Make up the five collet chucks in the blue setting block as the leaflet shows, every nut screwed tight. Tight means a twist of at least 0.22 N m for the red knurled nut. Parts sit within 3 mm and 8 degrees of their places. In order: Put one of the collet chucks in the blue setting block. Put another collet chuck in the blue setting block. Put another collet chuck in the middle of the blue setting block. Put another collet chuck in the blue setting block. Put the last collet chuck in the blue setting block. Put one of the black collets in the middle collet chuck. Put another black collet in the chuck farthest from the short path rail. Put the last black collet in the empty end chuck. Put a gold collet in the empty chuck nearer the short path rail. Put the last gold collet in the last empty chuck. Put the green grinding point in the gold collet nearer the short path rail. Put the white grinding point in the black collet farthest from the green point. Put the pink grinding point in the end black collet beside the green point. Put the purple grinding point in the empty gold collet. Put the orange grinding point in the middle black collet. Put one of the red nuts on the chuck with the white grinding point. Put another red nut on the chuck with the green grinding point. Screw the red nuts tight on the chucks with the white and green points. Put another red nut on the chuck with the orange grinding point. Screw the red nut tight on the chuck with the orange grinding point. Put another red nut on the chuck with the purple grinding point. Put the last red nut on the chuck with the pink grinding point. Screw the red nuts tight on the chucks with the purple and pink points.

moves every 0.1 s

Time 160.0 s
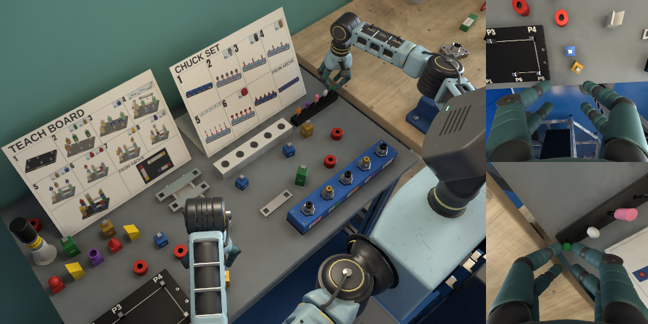C555 R575767516500600500401500488010t518487631i519514631m481514631r481485631e629708462 L483734345500600500581500559044t519530631i519470631m481471631r481530631e496695271

Rt501500500i500499500m500495500r500504500
Rm500495500r500504500
Ri500500499r500504500
Rm500495500r500502500
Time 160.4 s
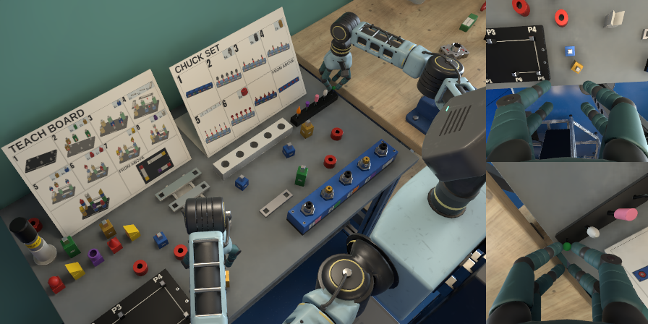C555 R575767516500600500401500488011t519487631i519514631m481508631r481489631e629708462 L483734345500600500581500559044t519530631i519470631m481471631r481530631e496695271

Rt500502500i500497499m500499500
Rt500506498i500491497m500494497r500505497
Rt500509496i500486494m500490494r500510495
Rt500509496i500485494m500489494r500512495
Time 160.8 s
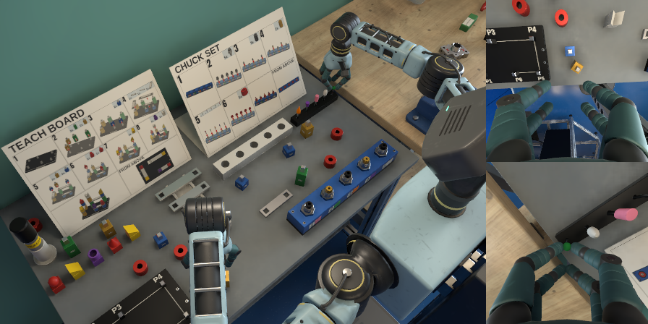C555 R575767516500600500401500488008t519488631i519512631m481505630r481492630e629708462 L483734345500600500581500559044t519530631i519470631m481471631r481530631e496695271

hold
hold
R501489499
R501477497
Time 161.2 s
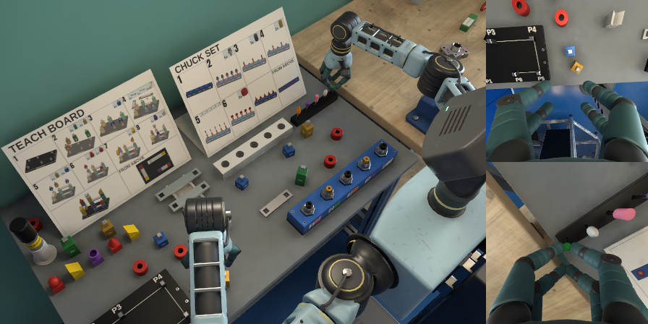C555 R574765516500600500401500488007t519489631i519512631m481504629r481493630e629708462 L483734345500600500581500559044t519530631i519470631m481471631r481530631e496695271

R500462492
R499454483
R495456467500499500500e518486502
R493466451500499500500e522490502
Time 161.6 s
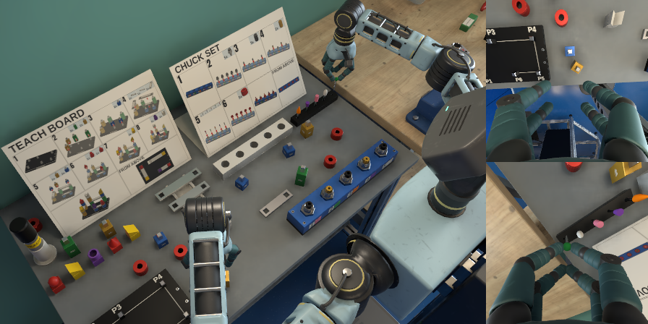C555 R573750509500600501401500488007t519489631i519512631m481504629r481493630e633703463 L483734345500600500581500559044t519530631i519470631m481471631r481530631e496695271

R491480440
R491489435499499500500
R490494433499498500500
R490495433
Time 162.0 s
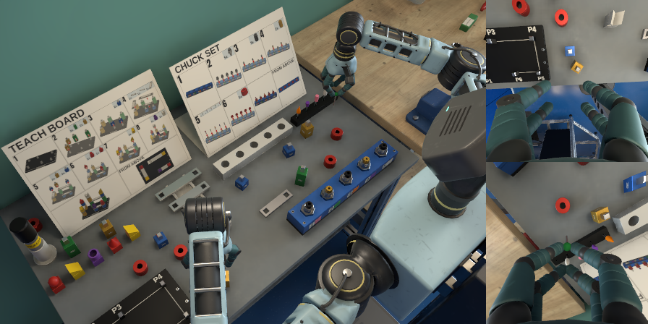C555 R569746486500600502401500486007t519489631i519512631m481504629r481493630e641703462 L483734345500600500581500559044t519530631i519470631m481471631r481530631e496695271

R490496433498498500500
R490495433498498500500
R490495432e491500500
R490496433499498500500e485499501 Le499499500
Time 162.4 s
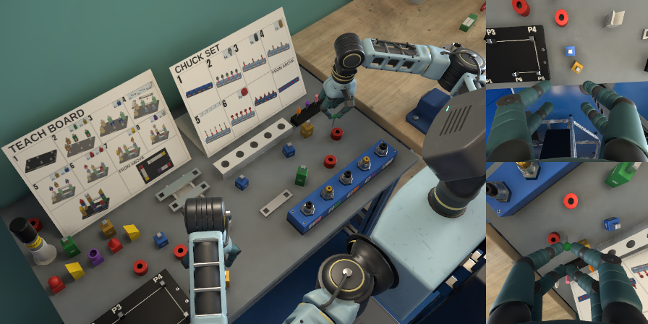C555 R565744463500600502401500484007t519489631i519512631m481504629r481493630e641704462 L483734345500600500581500559044t519530631i519470631m481471631r481530631e496695271

R490496433499498500500e479499500
R489496433e475502500
R489495433498498500500e471501499
R490496433e466499497
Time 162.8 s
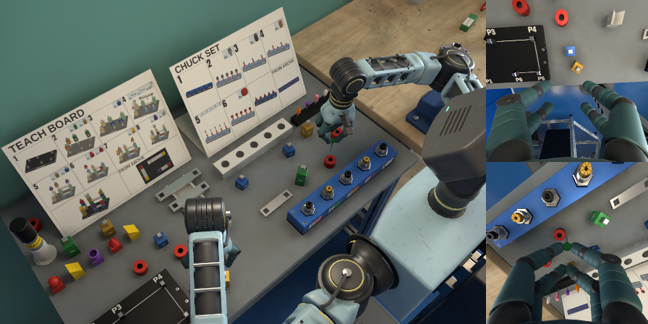C555 R560742439500600501402500482007t519489631i519512631m481504629r481493630e633703462 L483734345500600500581500559044t519530631i519470631m481471631r481530631e496695271

R490497434499498500500e464491496
R491500439499498500500e463489494
R494505453e471493494
R496509468
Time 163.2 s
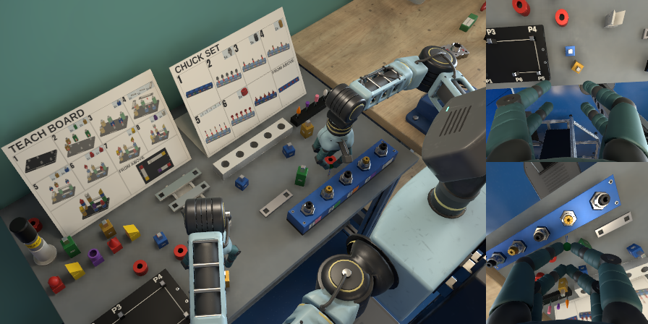C555 R557743420500600502402500480007t519489631i519512631m481504629r481493630e621701461 L483734345500600500581500559044t519530631i519470631m481471631r481530631e496695271

R499508483
hold
hold
hold
hold
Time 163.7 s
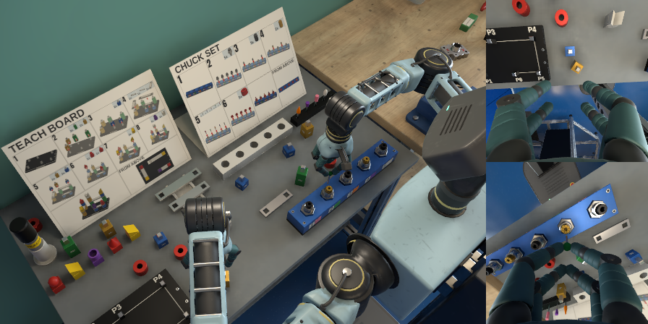C555 R556745417500600501402500480007t519489631i519512631m481504629r481493630e618701460 L483734345500600500581500559044t519530631i519470631m481471631r481530631e496694271

R501500499
R502501497
R503502495
R504502494499500500500
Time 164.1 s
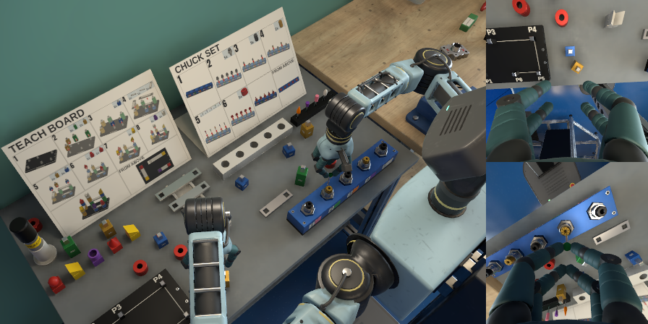C555 R557745416500600501402500480007t519489631i519512631m481504629r481493630e618702460 L483734345500600500581500559044t519530631i519470631m481471631r481530631e496694271

R504502493
R504501494
R503501496
R502502499
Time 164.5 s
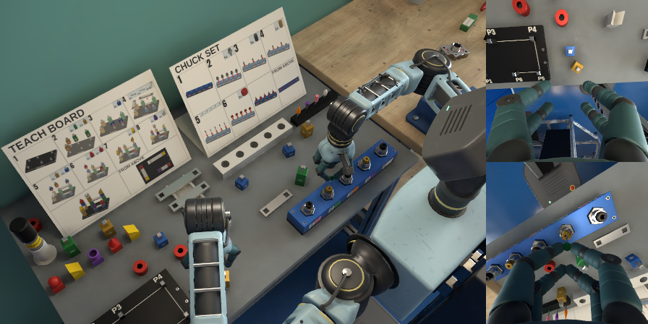C555 R557746414500600500402500480007t519489631i519512631m481504629r481493630e618702460 L483734345500600500581500559044t519530631i519470631m481471631r481530631e496694271

R502503500
R502504500
R502504500
R501505500
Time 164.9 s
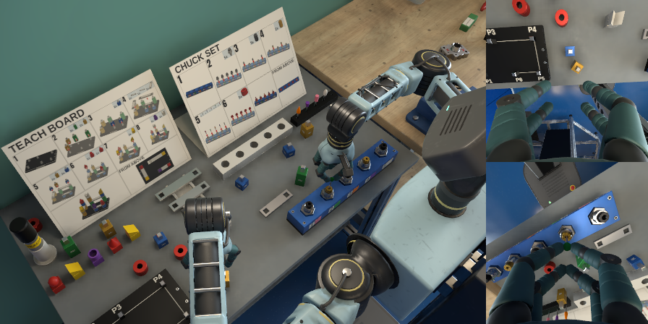C555 R558747414500600500402500480007t519489631i519512631m481504629r481493630e618703460 L483734345500600500581500559044t519530631i519470631m481471631r481530631e496694271

R501505500
R501506500
R502506500
R502506500
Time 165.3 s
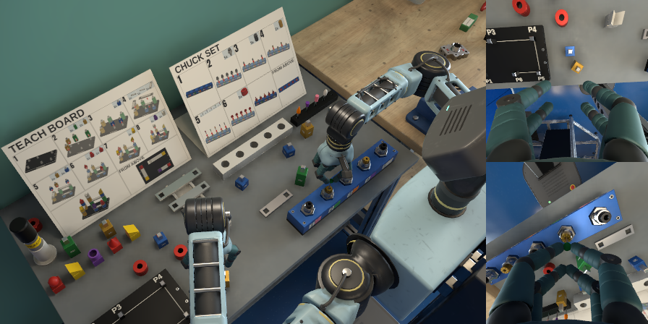C555 R557750414500600500402500480007t519489631i519512631m481504629r481493630e618704460 L483734345500600500581500559044t519530631i519470631m481471631r481530631e496694271

R502506500
R502507500
R502506500
R502505500
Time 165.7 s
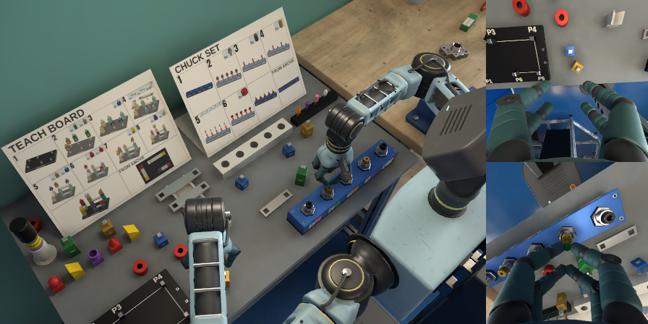C555 R558752414500600500402500480007t519489631i519512631m481504629r481493630e619705460 L483734345500600500581500559044t519530631i519470631m481471631r481530631e496694271

R501504500
R501503500
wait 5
R502500500
hold
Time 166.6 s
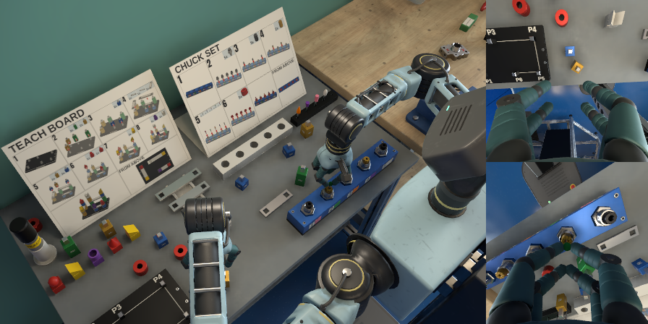C555 R558753414500600500402500480007t519489631i519512631m481504629r481493630e619706460 L483734345500600500581500559044t519530631i519470631m481471631r481530631e496694271

Ri500485493r500510495
hold
R502499500
hold
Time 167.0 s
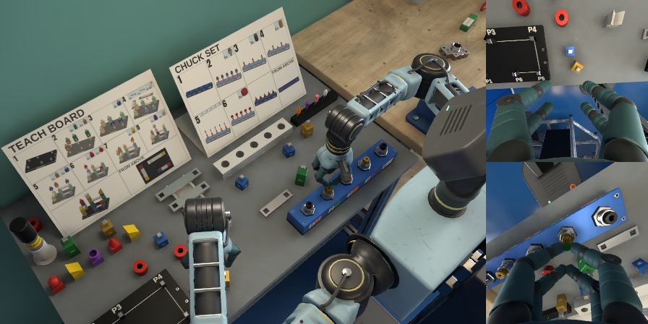C555 R558753414500600500402500480007t519489631i519512631m481504629r481493630e619706460 L483734345500600500581500559044t519530631i519470631m481471631r481530631e496694271

Rt500506497i500488495m500492496r500508496
Rt500502500i500495499m500497499r500503499
Rt500499500i500501500m500501500r500499500
Rt500497500i500503500m500503500r500497500
Rt500496500i500505500m500505500r500495500
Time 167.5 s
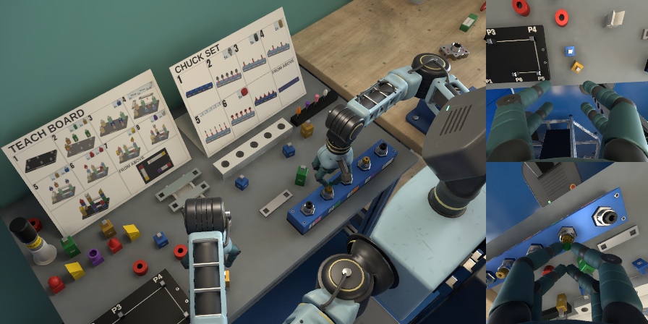C555 R558753414500600500402500480010t519487631i519513631m481506630r481491630e619706460 L483734345500600500581500559044t519530631i519470631m481471631r481530631e496694271

Rt500487500i500513500m500516501r500487501
Rt500490500i500510500m500516501r500487501
Rr500489501
hold
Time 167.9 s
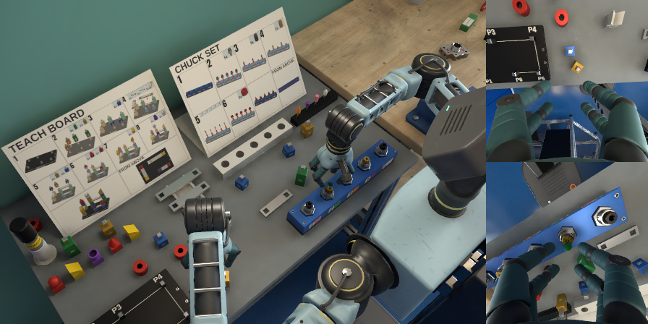C555 R558753414500600500402500480031t519476631i519523631m481521631r481479631e619706460 L483734345500600500581500559044t519530631i519470631m481471631r481530631e496694271

Rm500503500
R501499500
R502491500r500499500
R502480502
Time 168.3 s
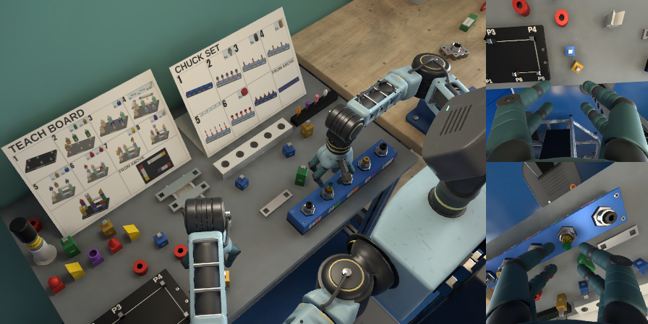C555 R558752414500600500402500480033t519476631i519524631m481523631r481477631e619705460 L483734345500600500581500559044t519530631i519470631m481471631r481530631e496694271

R503473516500501500500
R504473533
R506483551500503500500
R507495561500503500500
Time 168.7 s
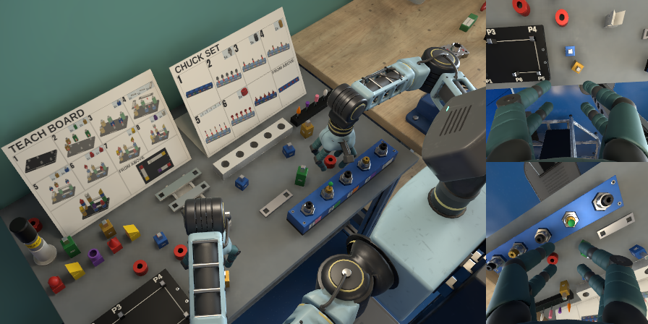C555 R559743424500600499402500481033t519476631i519524631m481524631r481476631e625702462 L483734345500600500581500559044t519530631i519470631m481471631r481530631e496694271

R508505566501504500500
R508509567501504500500
R507510568501504500500
R507510567501504500500
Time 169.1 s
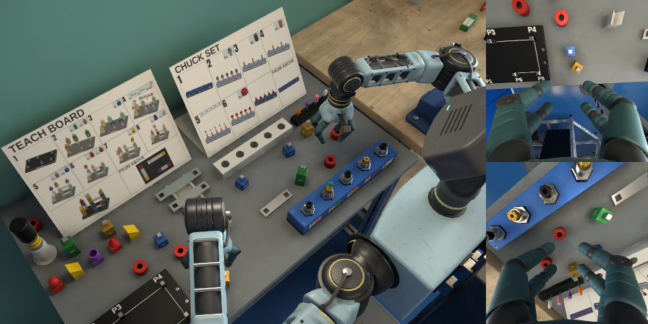C555 R561746448500600499401500486033t519475631i519524631m481524631r481476631e636702463 L483734345500600500581500559044t519530631i519470631m481471631r481530631e496694271

R507510568501504500500
R508511567502504500500e509499500
R508511568502504500500e504499500
R508510568502504500500e498499500
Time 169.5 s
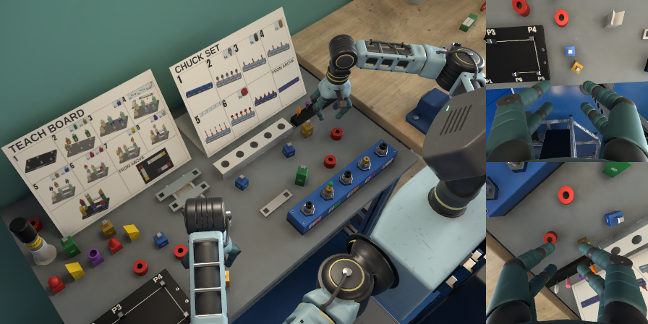C555 R564750472500600499400500490033t519475631i519524631m481524631r481476631e639703463 L483734345500600500581500559044t519530631i519470631m481471631r481530631e496695271

R507510567501504500500e492500500
R507510566501504500500
R506512565502503500500
R506513561502503500500
